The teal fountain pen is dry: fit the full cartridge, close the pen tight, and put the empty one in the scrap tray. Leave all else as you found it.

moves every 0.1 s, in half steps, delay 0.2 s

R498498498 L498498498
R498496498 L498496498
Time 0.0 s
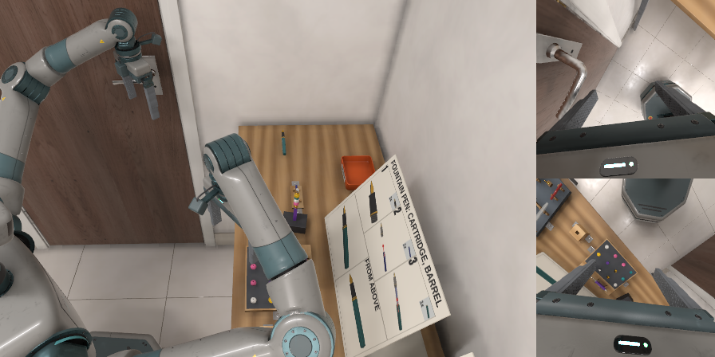C547 R482698383500600500433500575128e514669315 L404699508500600500567500426128e328669494

R500490498e500494502 L498488498e504492501
R500480498e502484502 L500478498e504482501
R500468498e502472502 L500466498e504470501
R498458498e502462502 L501458496e504458501
R498448498e500452502 L498448498e504450501
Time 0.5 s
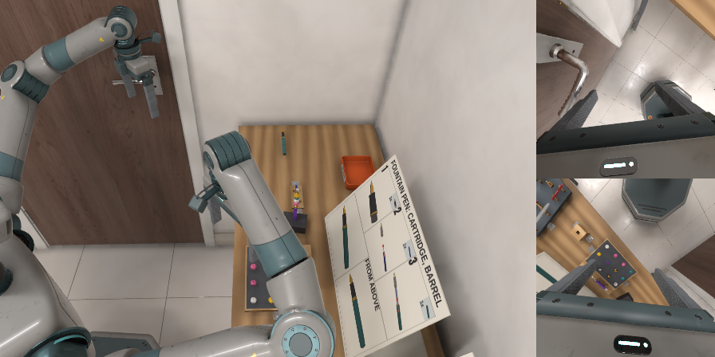C547 R482695383500600500433500575128e514667315 L404697508500600500567500426128e329667494

R498438498e500444502 L498436498e506444499
R498430498e497440504 L498430498e508440499
R499434496e499442504 L501434496e508442499
R500438498e500444502 L501436496e506442499
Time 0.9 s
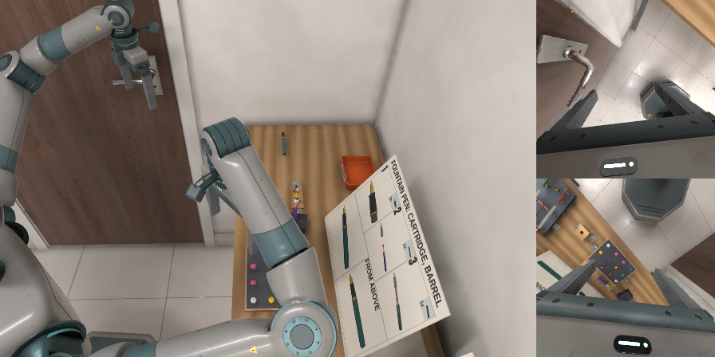C547 R482686383500600500433500575128e514658315 L403687508500600500567500426128e329658494

R500444498e502448502 L500444498e506446501
R500442498e500446502 L498440498e506444501
R498444498e502448502 L498444498e504446501
R498442498e500446502 L498442498e504444501
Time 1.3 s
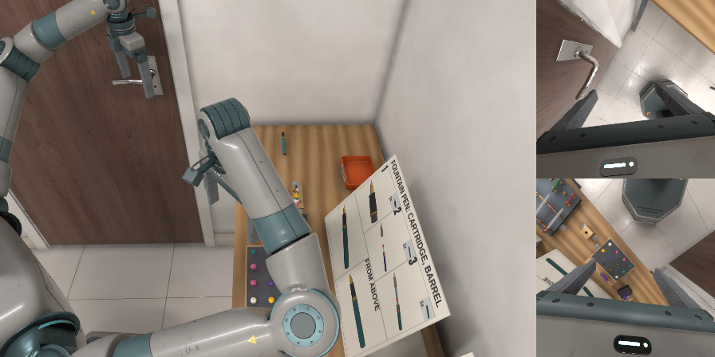C547 R482676383500600500434500575128e514648316 L404678508500600500567500426128e329648493

R498444498e502448502 L498444498e504446501
R498442498e502448502 L500442498e506446501
R501442496e502446502 L500440498e506444501
R501440496e500444502 L500438498e506442501
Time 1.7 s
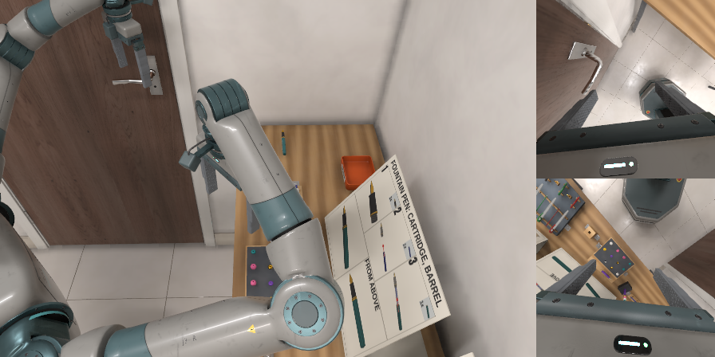C547 R482667383500600500433500575128e514639316 L404668508500600500567500426128e329639493

R501440496e500444502 L499438496e506442501
R498442498e500446502 L499442496e504444501
R498444498e500448502 L499442496e504446501
R498446498e502450502 L498446498e504448501
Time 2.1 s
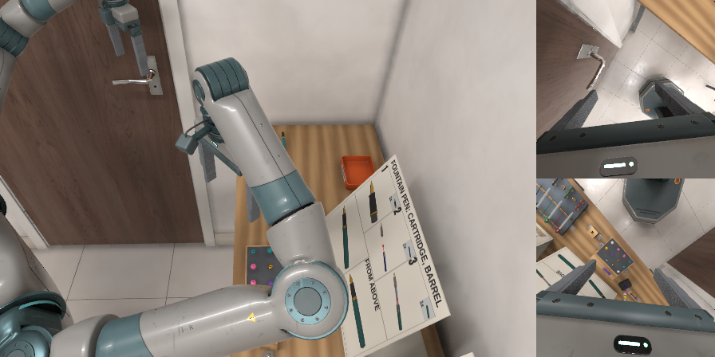C547 R482657383500600500433500575128e514629315 L404659508500600500567500426128e329629493

R498444498e502448502 L498442498e506446501
R498444498e502448502 L498444498e504444501
R498442498e500446502 L500442498e506444501
R498444498e500448502 L501442496e506444501
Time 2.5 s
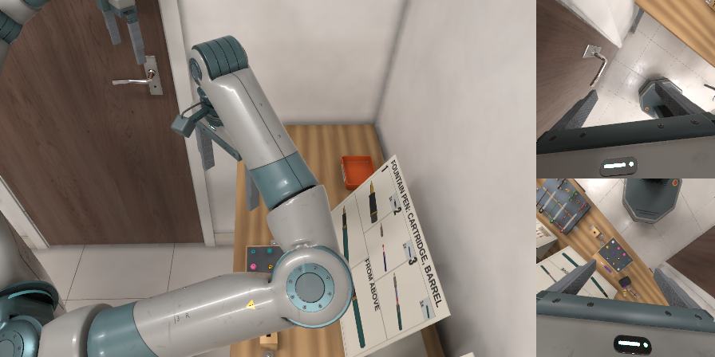C547 R482648383500600500433500575128e514620315 L404650508500600500567500426128e329620494

R501442496e500448502 L501442496e506446501
R501444496e502448502 L499442496e506446501
R501444496e502448502 L498444498e504446501
R498448498e502450502 L498448498e504446501
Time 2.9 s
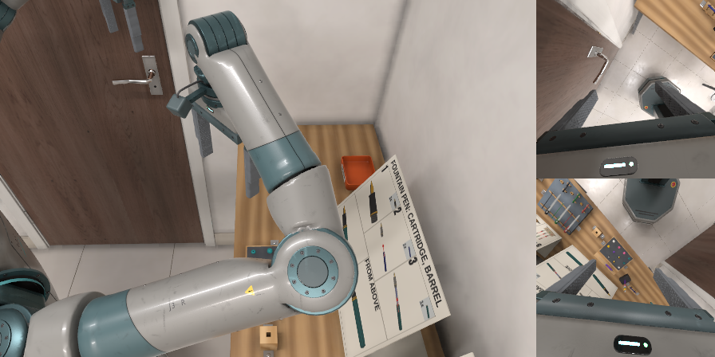C547 R482639383500600500433500575128e514611315 L404640508500600500567500426128e329611493

R498456498e502454500 L498454498e502452502
R498466498e502464500 L498464498e502462502
R498476498 L498476498e504476503
hold
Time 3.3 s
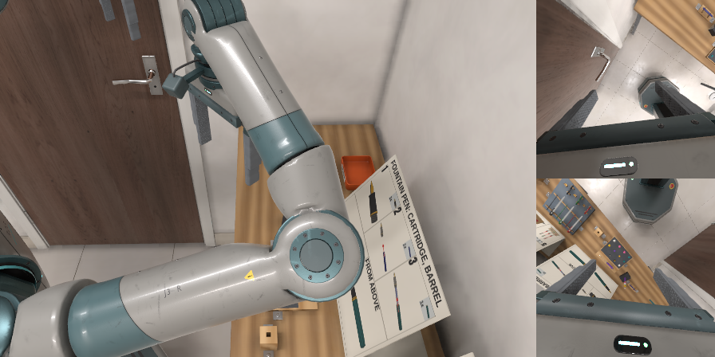C547 R482632383500600500433500575128e514603315 L404633508500600500567500426128e328603494

hold
hold
hold
B500500499
B502500493
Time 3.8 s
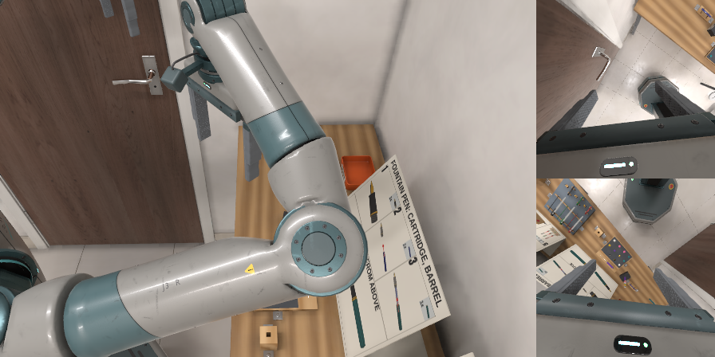C547 R482630383500600500434500575128e514601315 L404632508500600500567500426128e328602494

R501498496 L501496496 B504501483
B507502472
B509502462
B512502453
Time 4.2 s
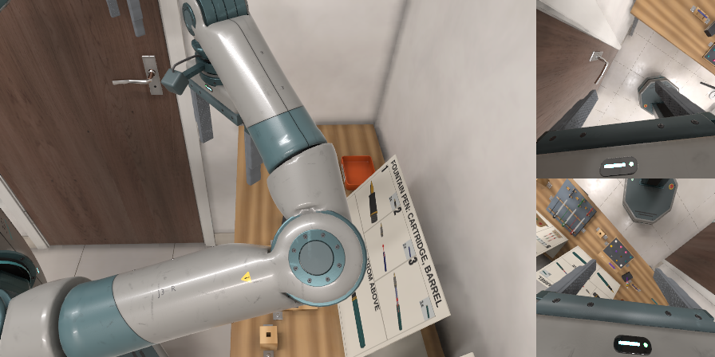C547 R484630379500600500437500578128e514601309 L412632507500600500563500422128e337602496

B514503445
B516503438
B517503432
B518503426
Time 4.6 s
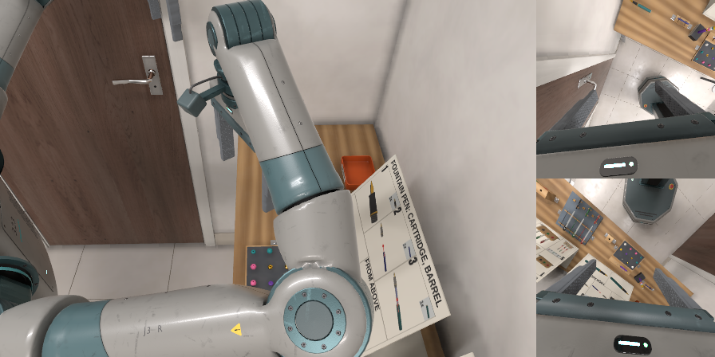C547 R494630363500600500450500587128e512601290 L443632501500600500550500413128e367602503

B519503422
B520503420
B520503419
B520503419
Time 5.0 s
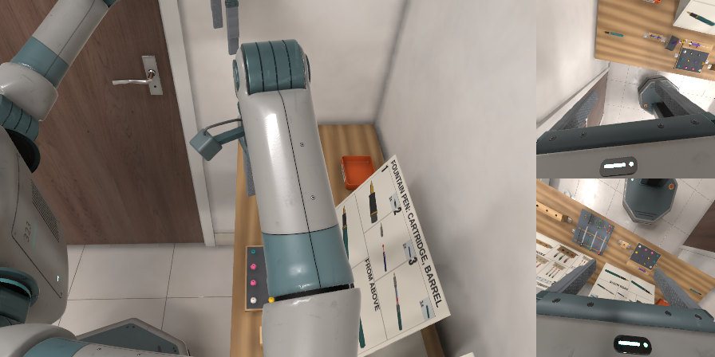C547 R502630338500600500471500596128e503601262 L484632484500600500529500404128e410602503

B519503421
B518504424
B517503428
B516503434
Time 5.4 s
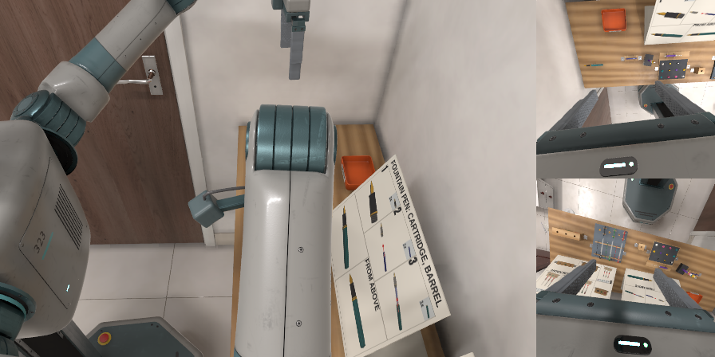C547 R504630311500600500494500600128e487601237 L521632457500600500506500400128e453602493

B515503441
B513503448
B511502457
B508501466
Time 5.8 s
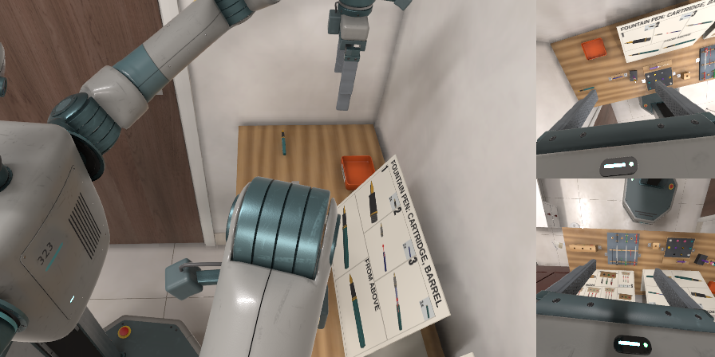C547 R502630290500600500513500599128e471601221 L544632431500600500488500401128e484602479

B506501476
B503501487
hold
hold
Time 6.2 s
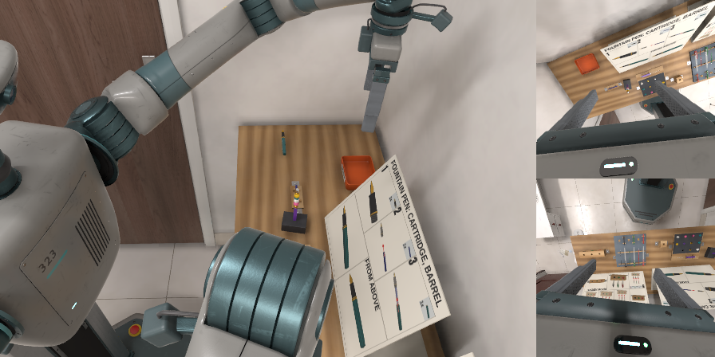C547 R499630282500600500520500598128e464601215 L553631419500600500480500402128e496601471

hold
hold
R498500498
hold
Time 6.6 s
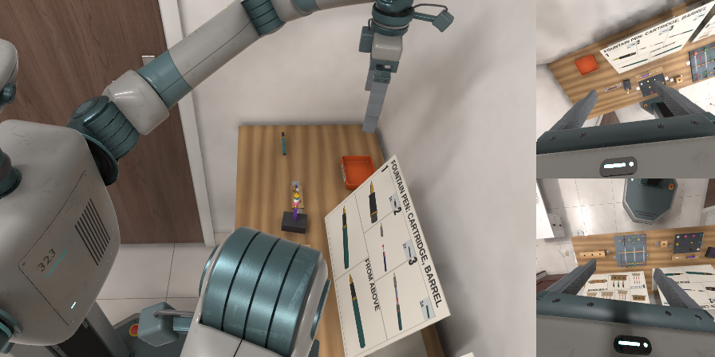C547 R499630282500600500520500598128e464601215 L552632419500600500480500402128e496602471

hold
hold
R500506514504506499492e498494500 L493504507500490500480e493494505
R507516533510514500485e492486499 L489512519500476500461e481488515
R514530563522526499500e490478500 L482526536500452502500e463482531
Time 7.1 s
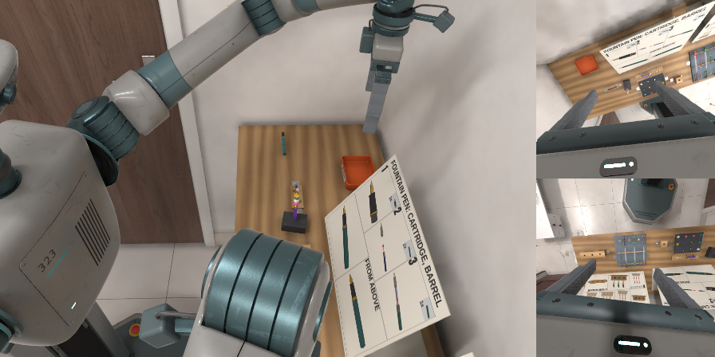C547 R499630282500600500520500598127e464601215 L553632419500600500480500402128e496601471

R522542591531538499492e500494502 L476536551500434502480e451482543
R529550612538546500500e513516506 L470546564500418502500e447496552
R533556625544552503492e527538510 L467552570497410504480e449514557
R536560631546554505500e535552512 L466556572497404504500
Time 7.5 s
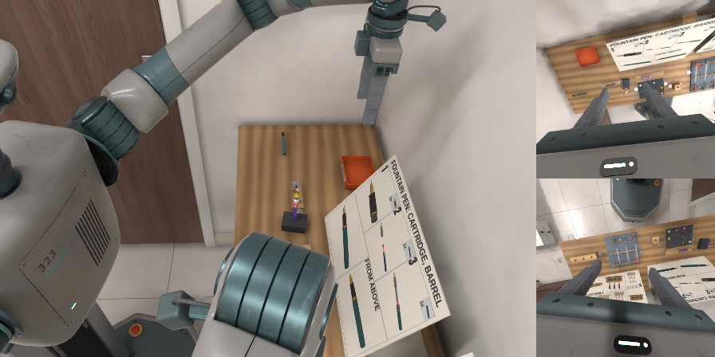C547 R502636293501599512535489593105e464599216 L550636425499600500508500400070e488599478

R536560631547554509493e537560512 L466556572497404504488
R536560633549552512500e538562516 L466554572497404504500
R534558631550550516492 L466554572497404504500
R534556631550548518500 L467554570498404502500
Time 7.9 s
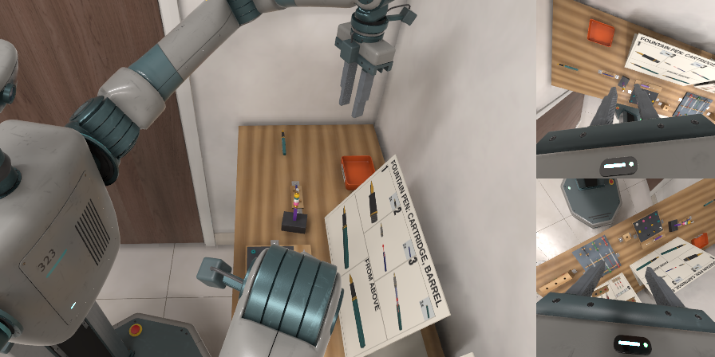C547 R509646314505594534561470573090e469607218 L545646437498600498558499418038e480604488

R534554631550548520492 L467556568498404502500
R534554631551546524500 L469560566498404502500
R534554629551544526493 L469560568498402502503
R534554629552542528500 L469560566496402501500
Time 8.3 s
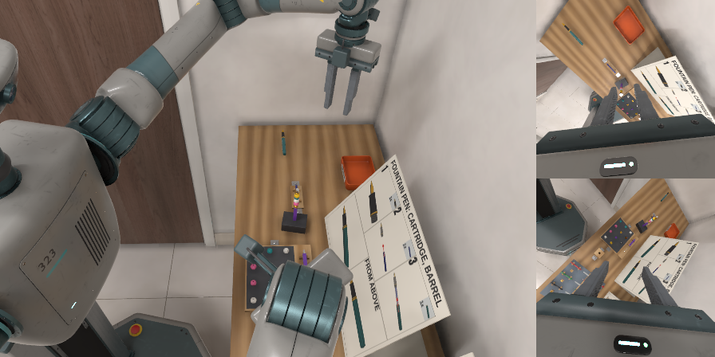C547 R514654333508584554579462548074e474615221 L541654448498600495589499454038e473610495

R534554629552540530492e540600543 L471560568496404499495
R534552629553536535500e537606550 L469560568496404499500
R533552627553534537492e534610556 L471560568498404500500
R535552625553530539500e532622568 L471560568498404498500
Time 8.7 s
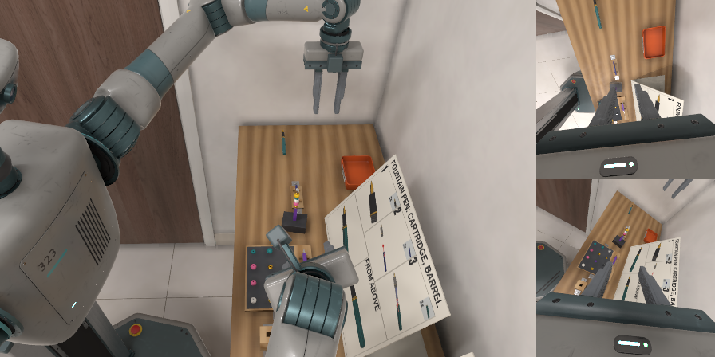C547 R522665357512565575594468513059e483634229 L536666461501600493599500515036e460622504

R535552625553528539493e527628575 L471560568498404498500
R535550625552526541500e521634584 L471560568496404497500
R535550625554524543492e512644593 L471560568496404497500
R533550623554520545500 L471560570499402496500
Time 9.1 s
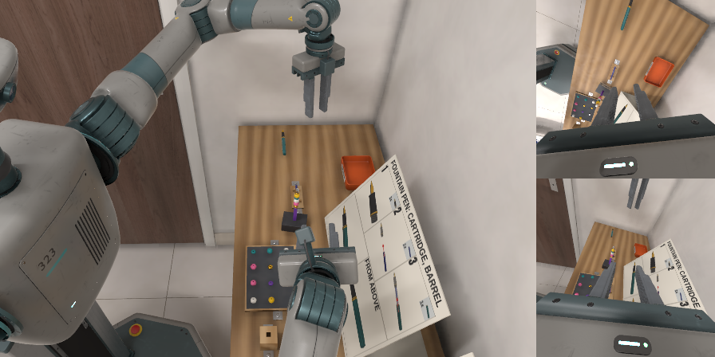C547 R528674377513544589599489490044e488653241 L532676472506600493576500565036e449630509

R534550621554516545496 L471560570499402496500
R534548617552514545500 L471562568501404496500
R534546609548512542500 L472564564501404496500e450538506
R527536587541508535500 L474568561501404496500
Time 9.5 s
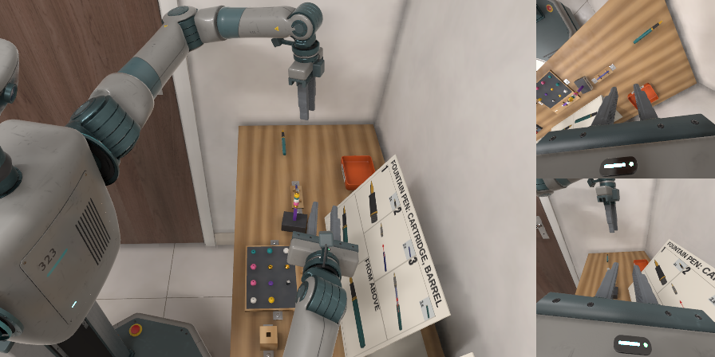C547 R534682398514520597597519482032e487679259 L528687484511599496530500595036e439638511

R521526562530506525500 L475572557501404496500
R511514534518504515500 L475576555501404496500
R504506515509504507500 L476578553503404496500
L476578553503404496500e482512501
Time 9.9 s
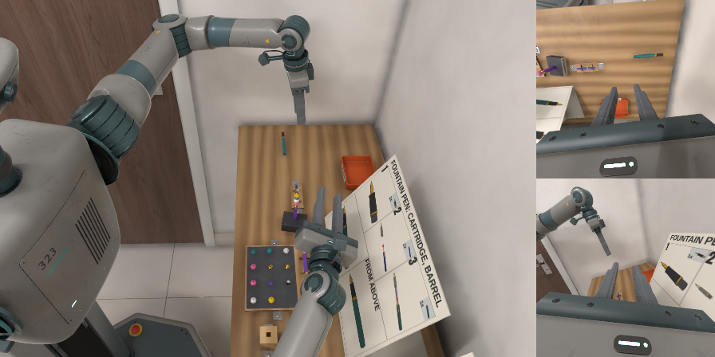C547 R538688412516502599590540485032e479698277 L524698495513599503476500597036e432643512

L476578553503402496500e488512500
R498498500 L473578555503402496500e496510499
L474578553503404496500
L474578553504406499500
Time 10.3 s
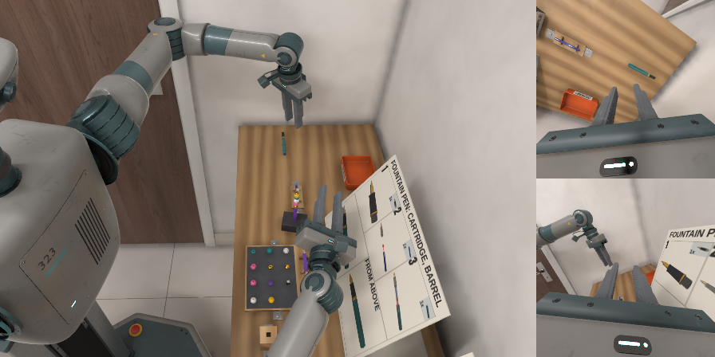C547 R539689413517500599589543484032e478699278 L520712504510599511428500570036e429645513

L474578549504408499500e522480499
L477574541504422499500e531474499
L481570531502438498500e531474499
L487554518502460498500e527480498
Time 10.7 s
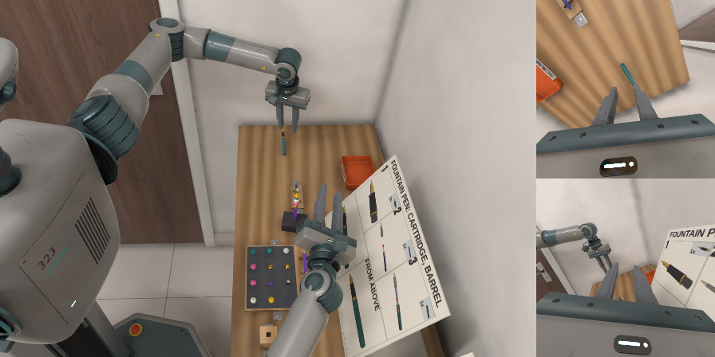C547 R539689413517500599589543484032e478699278 L516725513504599516403500523036e431643512

L493538509e523486497
L496520501
hold
hold
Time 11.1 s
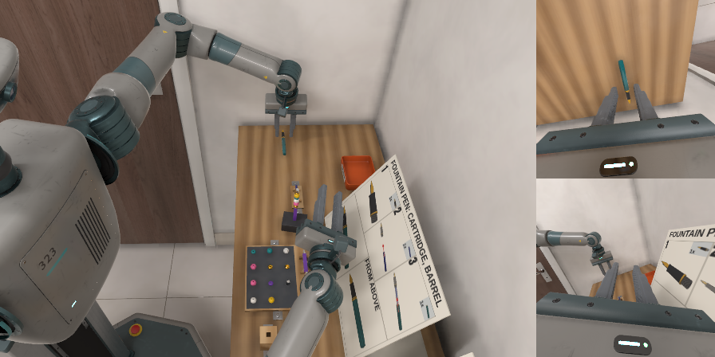C547 R539689413517500599589543484032e478699278 L515735516500598518400500501036e434640512

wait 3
R496496497
R496494497 L496494497
hold
R496496497
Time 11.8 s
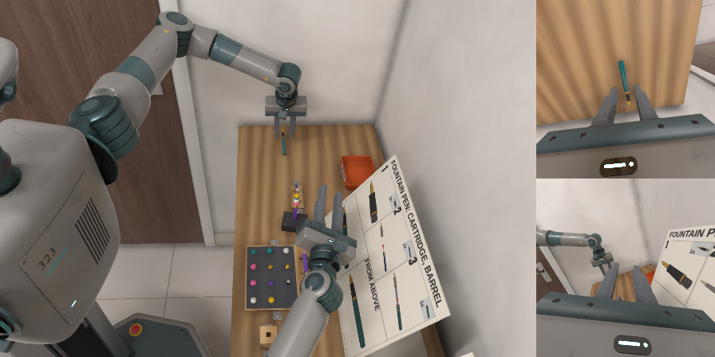C547 R539689413517500599589543484032e478699277 L515736516500598518400500501036e434640512

hold
hold
L498504498
L498512498500498500500
L500524498
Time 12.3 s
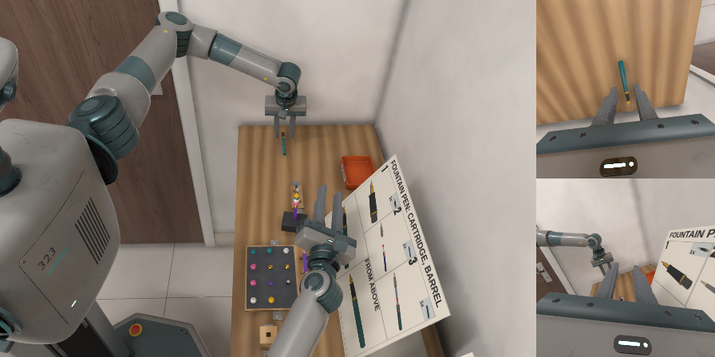C547 R539689413517500599589543484032e478699277 L514735516500598518400500501036e434640512

L500532498500496500500
L500534498
L499532496
L498526498
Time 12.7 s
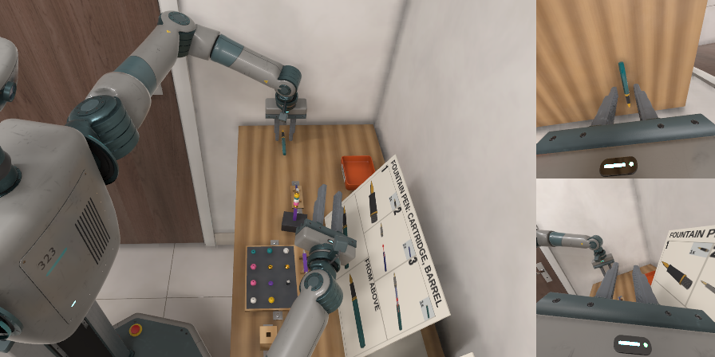C547 R539689413517500599589543484032e478699277 L515740516500598518400500499036e437640512

L496520497
L498512498
L498506498
hold
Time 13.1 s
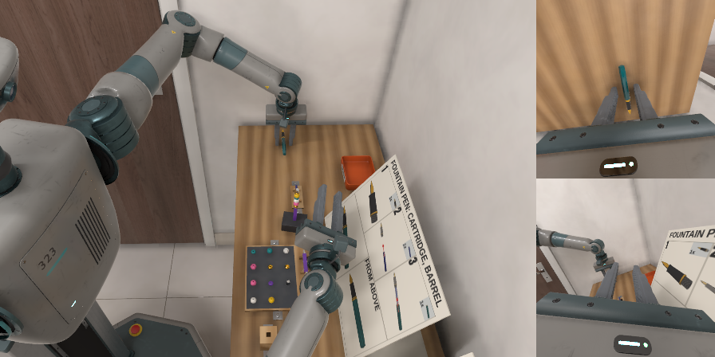C547 R539689413517500599589543484032e478699277 L515744516500598518400500499036e439639511

hold
hold
L498500498500500500490
L498498498500500500464
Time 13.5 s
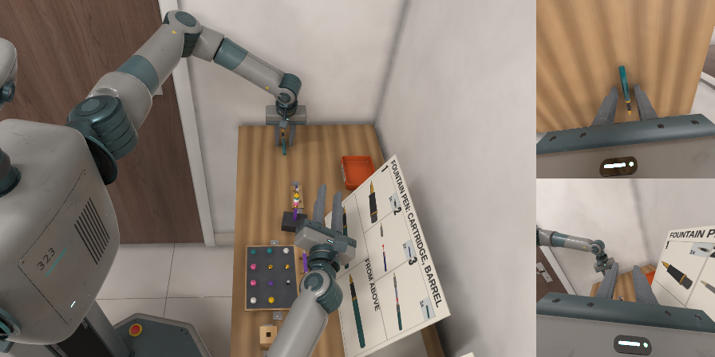C547 R539689413517500599589542484032e478699277 L515744516500598518400500499036e439639511

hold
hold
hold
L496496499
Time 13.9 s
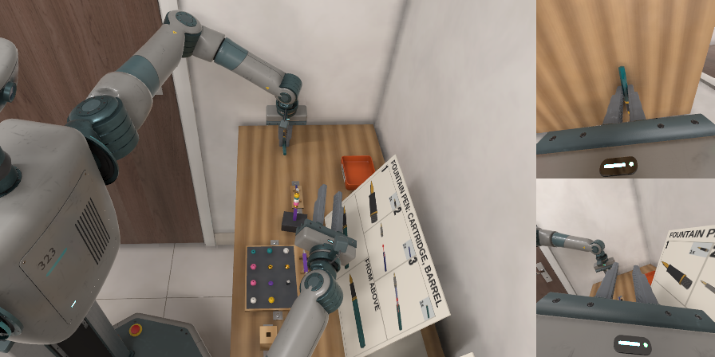C547 R539689413517500599589543484032e478699277 L515744515500598518400500499011e439639511

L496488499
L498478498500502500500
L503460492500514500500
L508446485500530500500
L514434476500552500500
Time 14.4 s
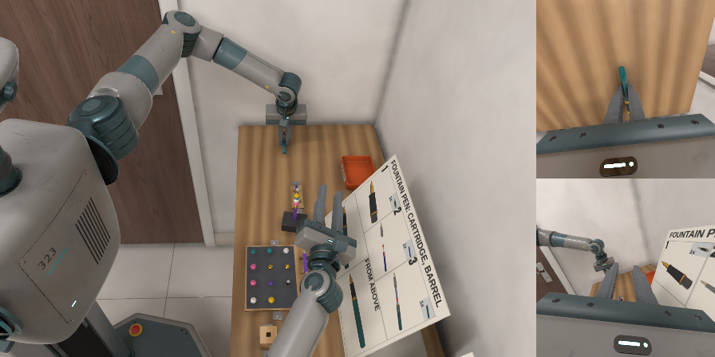C547 R539689413517500599589543484032e478699277 L515742515500598518400500501011e438639512

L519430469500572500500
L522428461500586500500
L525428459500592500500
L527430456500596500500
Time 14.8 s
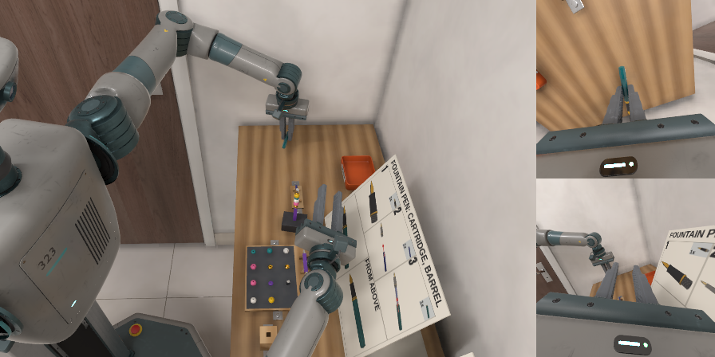C547 R539689413517500599589543484032e478699277 L518731511506598517407500536012e433640512

L528432454500596500500
L528434450500598500500
L529438446500598500500
L531442442500598500500
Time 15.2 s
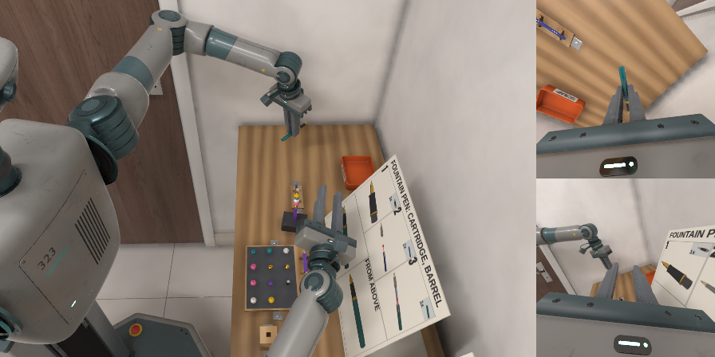C547 R539689413517500599589543484032e478699277 L523720503514598511439500579011e431639513

L532446438500596500500
L533448434500596500500
L533450434500598500500
L533450434500598500500
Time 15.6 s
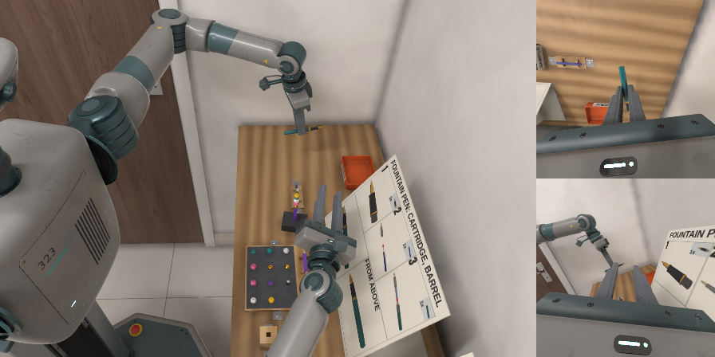C547 R539689413517500599589543484032e478699277 L528711494517598502490499599011e434638512

L532450436498598500500
L533450434498596500500
L530452436500596500500
L531454434500598500500
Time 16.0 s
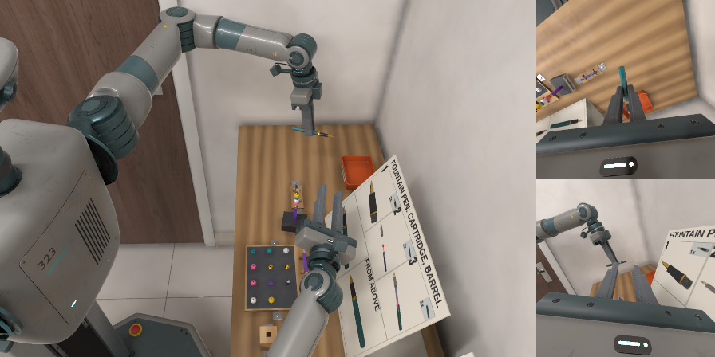C547 R539689413517500599589543484032e478699277 L534704483516598492544500590011e441636511

L531458432500598500500
Re499502506 L533460430500598500500e577476476
L533464430500596500500e580472470
L533462430500596500500
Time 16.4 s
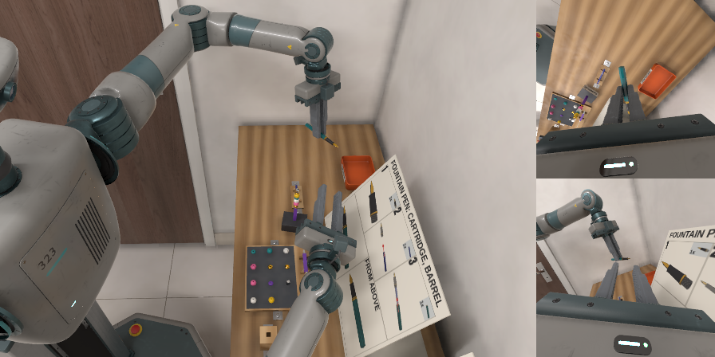C547 R539689413517500598589543484032e478699277 L539697473509598485585500553011e452633508

L529464430500594500500
L522470423500582500500
L514476413500566500500
L500484399500542500500
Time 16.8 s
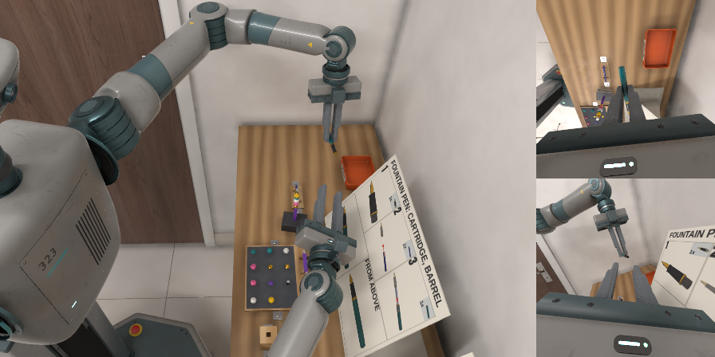C547 R539689413517500599589543484032e479699277 L545692461500598482600500503011e465628502

L489490389498524500500
L483494390
L481496402e534488479
L485496425e527488482
